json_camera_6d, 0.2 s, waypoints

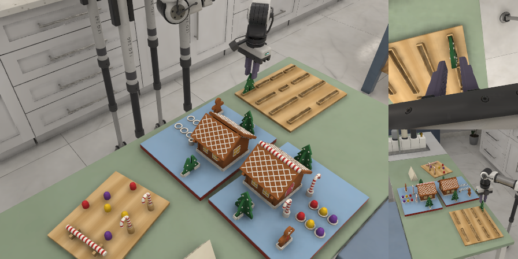R 206 -203 1219, 0 73 69, -62 -54 57, 22. Base. Camera 781, 0 -73 -68
{"arm": {"position": [0.206, -0.203, 1.219], "rotation": [-0.782, 0.432, -0.450, -0.624, -0.536, 0.569], "gripper": 0.022}, "base": [0.000, 0.000, 0.000]}

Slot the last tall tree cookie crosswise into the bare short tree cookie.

{"arm": {"position": [0.206, -0.198, 1.223], "rotation": [-0.782, 0.432, -0.450, -0.624, -0.535, 0.570], "gripper": 0.022}, "base": [0.000, 0.000, 0.000]}
